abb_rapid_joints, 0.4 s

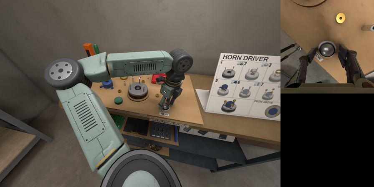R joints -47 111 73 126 63 91 -122, 557 -130 40, 0 1 -100, 65 -76 0, 68. Torso joints 555. Base. Camera 238 1 437, 71 1 -70, 2 -100 0
MoveAbsJ [-47.2,111.5,72.5,125.7,62.6,91.1,-122.3], vmax, fine, tool0;
g_MoveTo 68.3;
Set_torso [555.2];
Set_base [0.0,0.0,0.0];

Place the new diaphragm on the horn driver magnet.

MoveAbsJ [-47.5,110.7,73.6,126.6,63.8,89.9,-122.4], vmax, fine, tool0;
Set_base [0.0,-0.1,0.0];
